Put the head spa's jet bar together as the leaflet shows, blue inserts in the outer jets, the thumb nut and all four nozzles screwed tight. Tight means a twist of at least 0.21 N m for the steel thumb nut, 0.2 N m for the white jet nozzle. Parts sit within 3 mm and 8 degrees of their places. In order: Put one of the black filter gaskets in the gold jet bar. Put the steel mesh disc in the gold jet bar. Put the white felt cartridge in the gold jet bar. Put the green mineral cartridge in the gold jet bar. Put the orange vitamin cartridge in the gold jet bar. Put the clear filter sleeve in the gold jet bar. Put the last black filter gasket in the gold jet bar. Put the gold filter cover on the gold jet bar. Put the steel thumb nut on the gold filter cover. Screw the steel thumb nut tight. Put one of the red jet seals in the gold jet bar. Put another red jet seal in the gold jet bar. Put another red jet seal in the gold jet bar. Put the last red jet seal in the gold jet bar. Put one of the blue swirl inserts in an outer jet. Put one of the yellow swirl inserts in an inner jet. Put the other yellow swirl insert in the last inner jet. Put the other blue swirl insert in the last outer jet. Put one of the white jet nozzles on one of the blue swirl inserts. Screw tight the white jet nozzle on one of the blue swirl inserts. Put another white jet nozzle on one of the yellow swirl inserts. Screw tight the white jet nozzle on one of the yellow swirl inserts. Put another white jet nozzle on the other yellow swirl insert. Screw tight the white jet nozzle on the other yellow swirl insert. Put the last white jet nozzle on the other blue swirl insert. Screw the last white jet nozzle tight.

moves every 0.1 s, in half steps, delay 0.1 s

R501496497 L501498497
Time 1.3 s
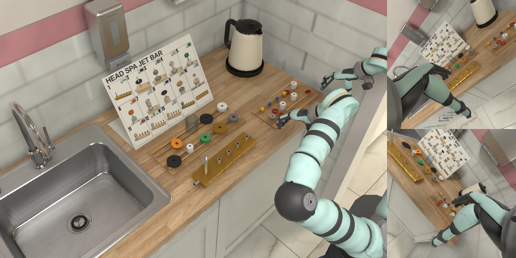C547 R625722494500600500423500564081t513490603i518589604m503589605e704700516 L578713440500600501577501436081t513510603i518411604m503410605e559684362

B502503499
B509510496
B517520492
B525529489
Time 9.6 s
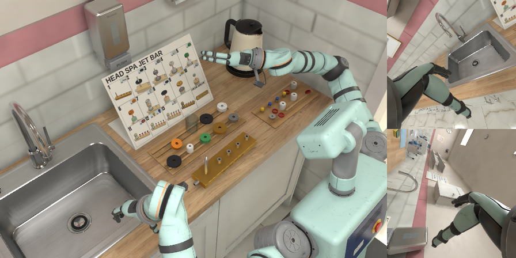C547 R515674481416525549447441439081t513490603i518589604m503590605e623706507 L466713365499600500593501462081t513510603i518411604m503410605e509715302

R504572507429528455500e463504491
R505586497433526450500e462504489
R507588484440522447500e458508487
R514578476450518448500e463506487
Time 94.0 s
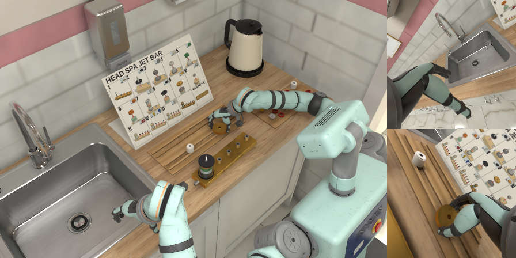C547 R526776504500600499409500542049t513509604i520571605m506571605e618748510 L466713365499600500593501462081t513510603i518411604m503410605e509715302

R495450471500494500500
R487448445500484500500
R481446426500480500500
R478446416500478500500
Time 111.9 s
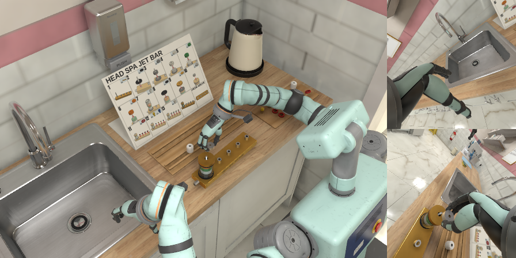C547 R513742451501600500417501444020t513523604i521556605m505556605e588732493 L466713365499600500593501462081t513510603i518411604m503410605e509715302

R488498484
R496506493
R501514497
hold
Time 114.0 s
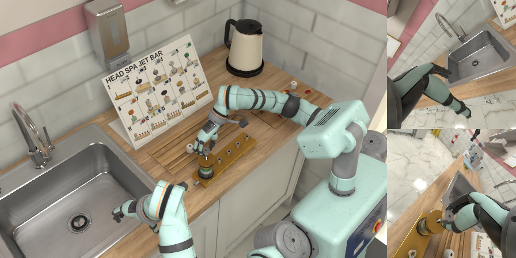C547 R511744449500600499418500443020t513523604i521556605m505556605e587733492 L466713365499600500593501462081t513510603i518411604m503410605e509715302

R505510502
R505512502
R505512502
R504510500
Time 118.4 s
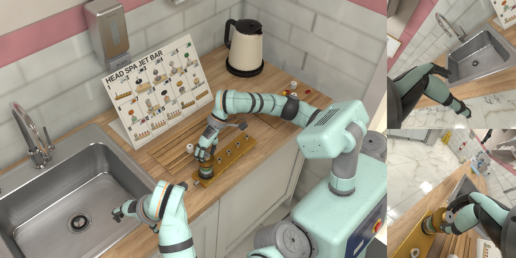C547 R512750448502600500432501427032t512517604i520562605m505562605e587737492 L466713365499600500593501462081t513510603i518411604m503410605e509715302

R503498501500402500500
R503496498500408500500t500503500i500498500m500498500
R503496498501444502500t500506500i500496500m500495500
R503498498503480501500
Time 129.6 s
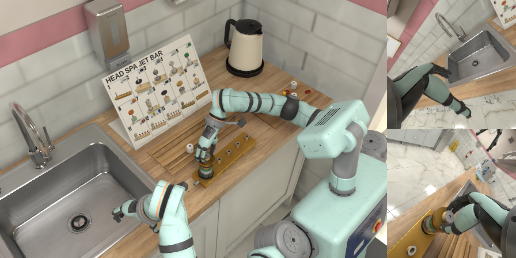C547 R512751449501600500442501419032t513517604i520562605m505562605e587736491 L466713365499600500593501462081t513510603i518411604m503410605e509715302

R504496500500400500500t500503500i500497500m501497500
R503496498500438500500t500505500i500495500m501495500
R503498498501478502500
Rt500504500i500495500m500495500
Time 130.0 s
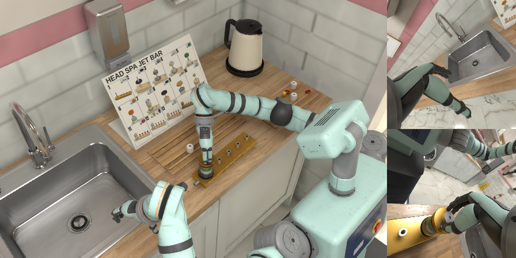C547 R512751448501600499497499400026t513520604i520559605m506558605e577731480 L466713365499600501593501462081t513510603i518411604m503410605e509715302

Rt500499500i500495500m500496500
R503496501502500499500t500503499i500499499m500499499
Rt501508498i499499499m499497498
Rt501513497i499497499m499494498
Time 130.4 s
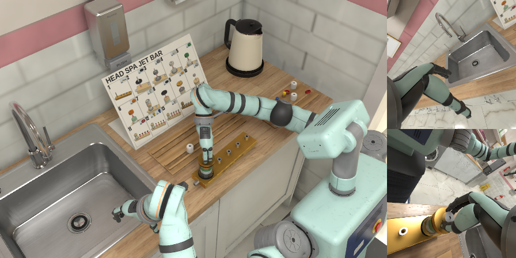C547 R512751448501600500498500400022t513521604i520555605m506557605e577731479 L466713365499600500593501462081t513510603i518411604m503410605e509715302

R504498500500508500500t500508499i500499500m500496499
R504498500500546500500t500505499m500497499e520528532
R503496498500588500500t500506499m500496499
R504498500501606502500t501508498i500498500
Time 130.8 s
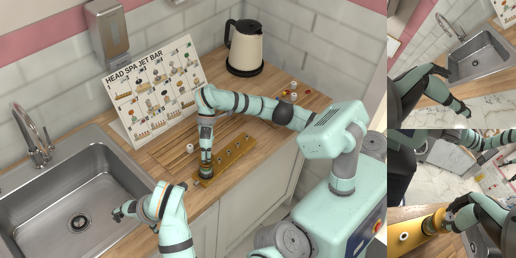C547 R512751448501600500473501404021t513522604i520555605m506557605e579733483 L466713365499600500593501462081t513510603i518411604m503410605e509715302

R503498501501608502500t501510497m500495498
R503498501498608501500t501510497i499496499m500493497e537488537
R502498499498608501500t501511497i499495498m499492497
R502498499498608501500t501510497
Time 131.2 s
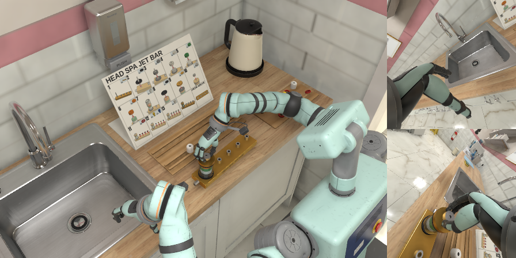C547 R512751448501600500411501454019t513524604i520555605m506557605e589734494 L466713365499600501593501462081t513510603i518411604m503410605e509715302

R503496501500608500500t501512497i499494498m499490497e494432490
R503496501501610502500i499494499
R504498503501610502500
R504498503502608499500
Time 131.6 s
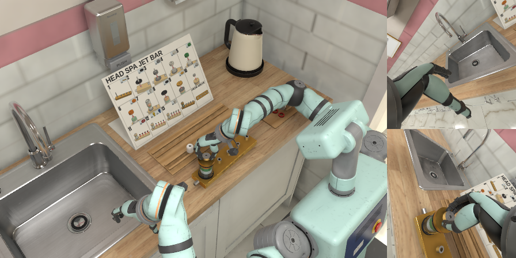C547 R511751448500600499406500535019t513524604i520555605m505557605e589719492 L466713365499600500593501462081t513510603i518411604m503410605e509715302

R505498502502608499500
R506498503502608499500
R506496503502602499500t499509498i499495499m500493498
R508496502503564501500t499503499i500498499m500498499
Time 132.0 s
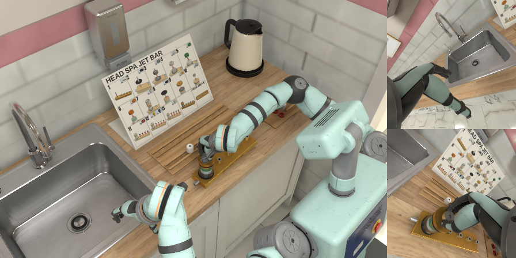C547 R511751448499600499462501592019t515524604i520555605m505556605e582700475 L466713365499600500593501462081t513510603i518411604m503410605e509715302

R507496501503512501500t499500500i500501500m500501500
R507496501501456497500t499499500i500501500m500502500e509528545
R507498501499414498500t499499500i500502500m500502500
R507498501500396500500t499498500i500502500m500503500
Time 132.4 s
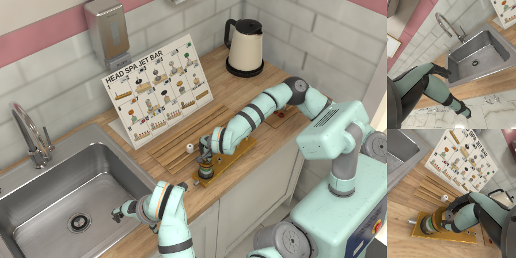C547 R511751448500600499457500590023t515522604i520557605m505558605e581698471 L466713365499600501593501462081t513510603i518411604m503410605e509715302

R505498502500392500500t499496500i500503500m500504500
R502496499500390500500i499502500m500503500
R502496499500390500500t500498500i499502500
R504498500500390500500t500498500i500501500e519600538
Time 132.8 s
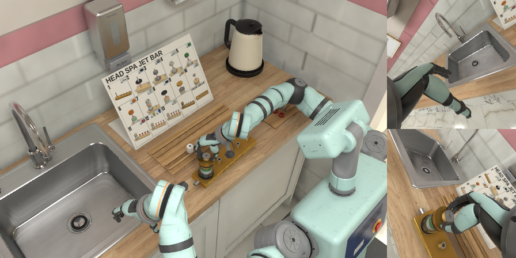C547 R512751448500600499405501530030t514519604i520561605m505562605e588715490 L466713365499600501593501462081t513510603i518411604m503410605e509715302

R505498502498390501500
R502498503498390501500t499498500
R502498503498392501500
R503498501498392501500
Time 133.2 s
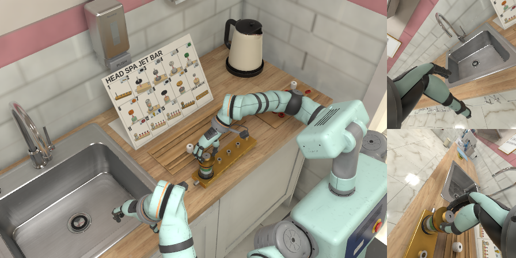C547 R512751448501600500414501449032t513517604i520561605m505562605e590733495 L466713365499600500593501462081t513510603i518411604m503410605e509715302

R502496499500392500500i500501500
R502496499500392500500
R503496501500400500500t500503500i500497500m500497500
R503498501501438502500t500505500i500495500m500495500
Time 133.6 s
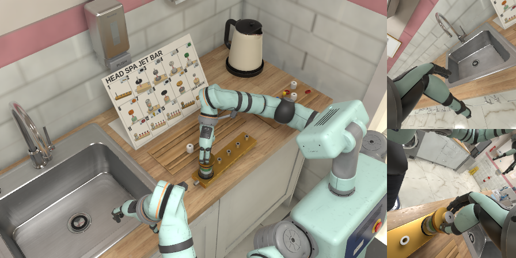C547 R512751448501600499479500402033t513517604i520562605m505562605e581734485 L466713365499600500593501462081t513510603i518411604m503410605e509715302

R503498501501478502500i500495500m500495500
Rt500504500i500495500m500495500
Rt500504500i500496500m500496500
R504498500t500499500i500499500m500499500
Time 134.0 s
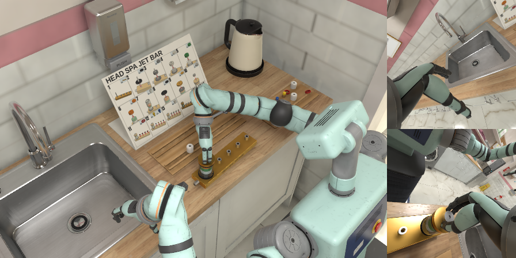C547 R512751449501600499498499400023t513521604i520557606m505558606e577731479 L466713365499600500593501462081t513510603i518411604m503410605e509715302

Rt500505499i499497499m500496498
R504498500502508499500t501511497i499495498m500494497
R504498500502546499500t501515496i499494498m500493497
R504498500500588500500t502514496e544538558
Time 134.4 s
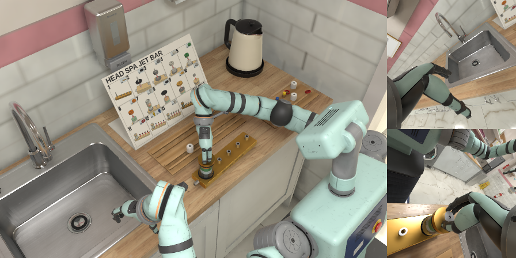C547 R512751448502600501482501402021t512522604i520555605m505557605e579732483 L466713365499600501593501462081t513510603i518411604m503410605e509715302

R504498500499606503500t502514496i499494499m500492498
R504496500499608503500
R504496500498608501500e538486538
R503498498498608501500i499493498
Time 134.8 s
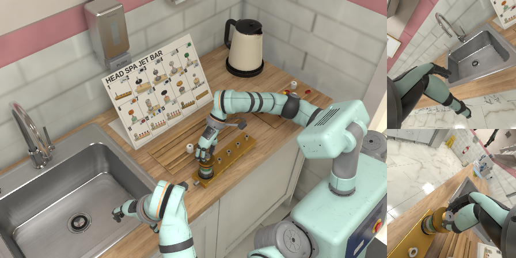C547 R512751448501600500422501437020t513524604i520555605m506558606e587735492 L466713365499600500593501462081t513510603i518411604m503410605e509715302

R503498498500608500500
R502498499500610500500
R503498501501610502500e481422470
R503498501501608502500
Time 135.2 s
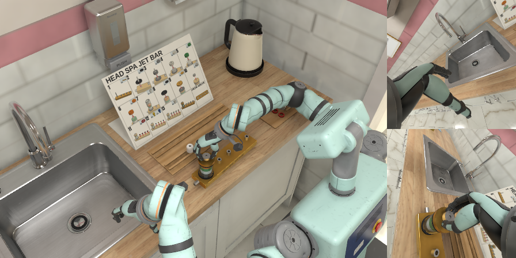C547 R511751448500600499403501525020t513524604i521555605m506557606e589719492 L466713365499600500593501462081t513510603i518411604m503410605e509715302

R503498501500608500500
R504498500500610500500
R504498500502610499500
R504496500503602501500t501510498i499495499m499493498
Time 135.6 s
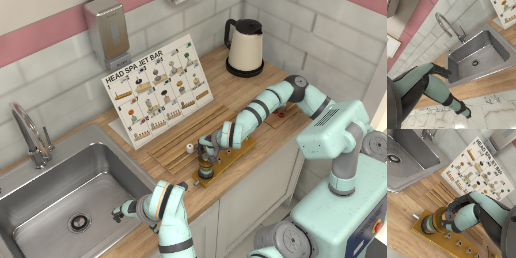C547 R511751448500600498444501583020t514524604i521555605m506557605e584704480 L466713365499600500593501462081t513510603i518411604m503410605e509715302

R504494500503562501500t500503499i499498499m500498499
R504494500502514499500t499500500i500501500m500501500
R504496500500458500500t500499500i500501500m500501500e508526543
R504496500500414500500t500498500i500502500m500502500
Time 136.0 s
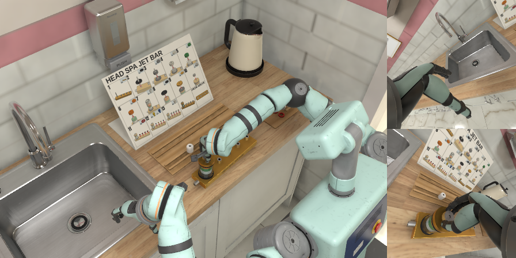C547 R511751448500600500472500596022t514522604i521556605m505558606e580695466 L466713365499600500593501462081t513510603i518411604m503410605e509715302

R505496502500396500500t500497500i500502500m500502500
R504496500498392501500t500495500i500504500m500504500
R503496498498392501500
R503496498499392503500t500498500
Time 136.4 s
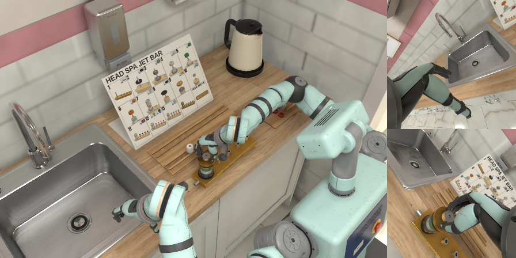C547 R512751448501600499412501548029t514519604i521560605m505561606e586710486 L466713365499600500593501462081t513510603i518411604m503410605e509715302

R504498500498390501500t499499500i500502500e520600539
R505498502500392500500i499501500
R504498503498392501500t499499500
R503500501498392501500
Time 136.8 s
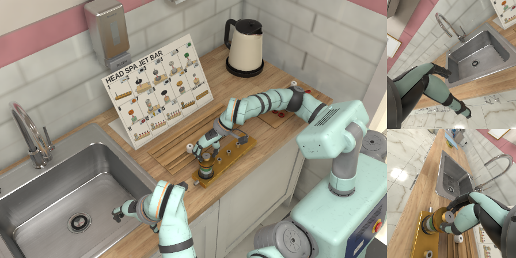C547 R512751448501600500405501468032t513517604i520562605m505563606e590729495 L466713365499600501593501462081t513510603i518411604m503410605e509715302

R503500501500392500500
R503500501500392500500
R503498501498392501500m500499500
R503496501500400500500t500502501i500497500m500496500
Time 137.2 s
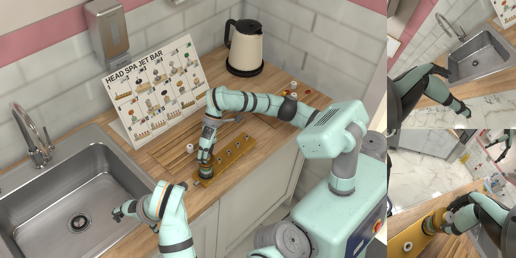C547 R512751448501600500460500408033t513517604i520562605m505563606e584735489 L466713365499600500593501462081t513510603i518411604m503410605e509715302

R503496501501438502500t500504501i500495500m500494500
R504498500503478501500t500505500i500495500m500494500
Rt500506500i500495500m500494500
Rt500504499i500499500m500498499
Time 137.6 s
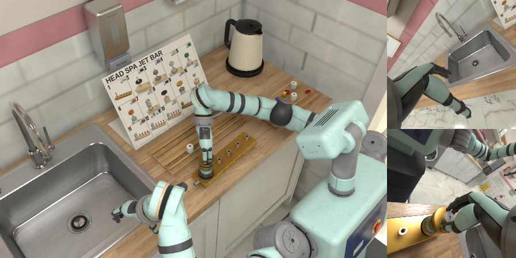C547 R512751448501600500498500400024t513520605i520557605m505557606e577731480 L466713365499600500593501462081t513510603i518411604m503410605e509715302

Rt501508498i500498499m500496498
Rt501512497i499495499m500493497
R503498498500508500500t501507498i499497499m500495498
R503496498500546500500t501508498m500495498
R504496500500588500500t501510498i500497499m500495498e543536556
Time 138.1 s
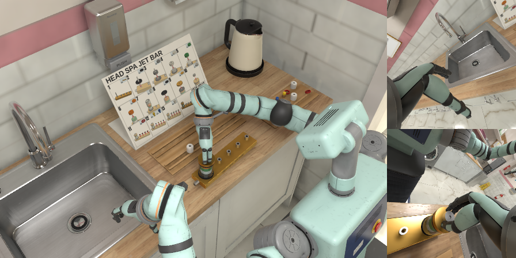C547 R512751448501600500495500400022t513522604i520555605m505557605e577731480 L466713365499600500593501462081t513510603i518411604m503410605e509715302

R504496500500604500500t501511497
R502496499499608503500t501512497i500496499m499494498
R502496499499608503500t502512497i499495499m499492498
R503496501498608501500t501512496m499492497e525464525
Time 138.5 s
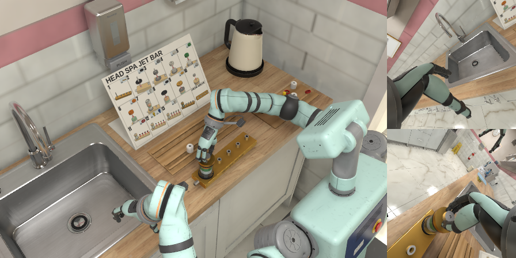C547 R512751448501600500429501429020t513523604i520555605m506557605e587735492 L466713365499600501593501462081t513510603i518411604m503410605e509715302

R503496501498608501500t501513497i499494499m500490497
R501496502501610502500i499493498
R501496502501608502500
R503496501500608500500
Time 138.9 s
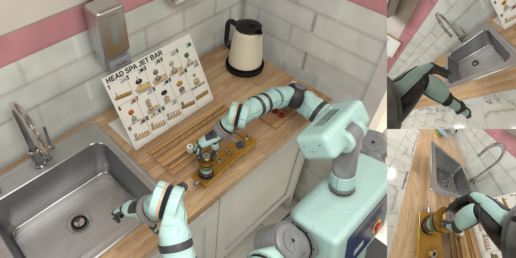C547 R511751448501600499400501505020t513523604i520555605m505556605e590722494 L466713365499600501593501462081t513510603i518411604m503410605e509715302

R504496500500608500500
R504496500500610500500
R505496502500610500500
R507496501502600499500t500510497i499496499m500493498e464450396
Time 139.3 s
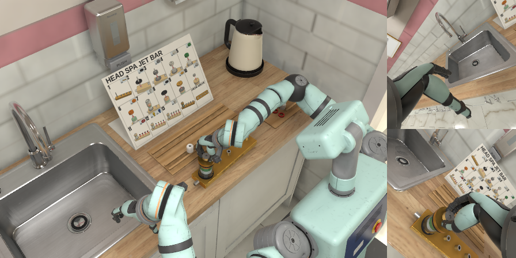C547 R511751448500600499436501577019t513523604i520555605m505556605e584702479 L466713365499600500593501462081t513510603i518411604m503410605e509715302

R507496501503562501500t500504499i500499499m500498499
R507496501500514500500t499500500i500501500m500501500
R506496499499456498500t499499500i500501500m500502500
R505496497499412498500t499499500i500502500m500502500
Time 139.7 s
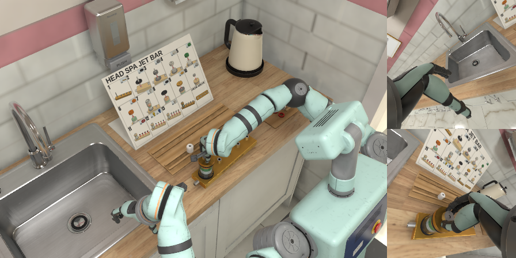C547 R511751448499600500478500598022t514522605i521556605m506557606e580695466 L466713365499600500593501462081t513510603i518411604m503410605e509715302

R503496498500394500500t499498500i500502500m500503500e529578601
R502498499498392501500t499495500i500504500m500505500
R502498499497392499500i499504500
R503498498500390500500m500502500
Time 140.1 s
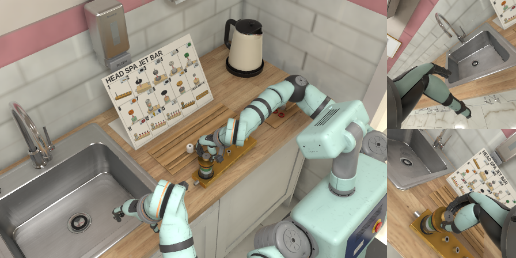C547 R511751448500600500418500557027t513520605i521559605m506560606e586709486 L466713366499600500593501462081t513510603i518411604m503410605e509715302

R504498500498390501500
R504498500498392501500
R504498503498392501500e496574500
R504498503497392499500
